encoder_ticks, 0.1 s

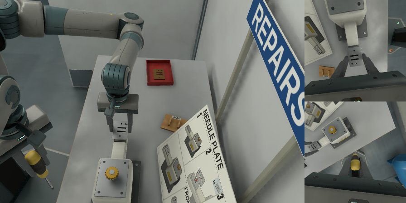R joints 98 36 -74 136 -71 100 -53, 397 -139 291, 0 0 -100, -42 -91 0, 29. L joints 74 36 -77 121 80 -100 6, 503 138 121, 0 0 -100, -97 -24 0, 56. Torso joints 669. Base. Camera 724 -343 870, -15 64 -75, 96 27 4
3165,2462,1206,3590,1246,3182,1444,29,2890,2455,1174,3421,2963,914,2121,56,669,0,0,2048

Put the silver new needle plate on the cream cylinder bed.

3165,2462,1206,3590,1246,3182,1444,0,2889,2454,1174,3419,2962,915,2119,45,669,0,0,2048
